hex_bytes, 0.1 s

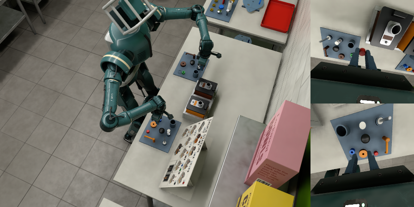R -4 1561 813, 0 100 -1, -41 -1 -91, 30. L 280 1483 1156, 0 100 1, -40 1 -91, 19. Base. Camera 1679, -1 86 51, 100 2 0

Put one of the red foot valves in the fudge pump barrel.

75A8A1874800800800B978B78C57F8800800800FF5800800800
